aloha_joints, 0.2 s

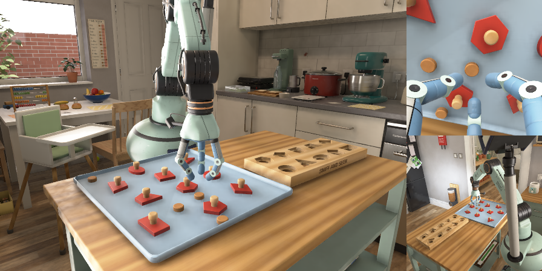R joints 25 35 85 4 54 -107, 500 -241 952, 0 1 -100, 18 98 0, 32, tips 0 -24 147, 21 12 147, -20 12 146. Torso joints 280. Base. Camera 1022 -637 1224, -76 59 -26, 61 79 0
[0.442, 0.611, 1.479, 0.073, 0.939, -1.869, 0.23, 0.000, -0.024, 0.147, 0.021, 0.012, 0.147, -0.020, 0.012, 0.146, 0.280, 0.000, 0.000, 0.000]

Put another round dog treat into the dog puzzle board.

[0.451, 0.643, 1.481, 0.071, 0.901, -1.877, 0.22, 0.000, -0.023, 0.147, 0.021, 0.013, 0.147, -0.020, 0.012, 0.146, 0.280, 0.000, 0.000, 0.000]
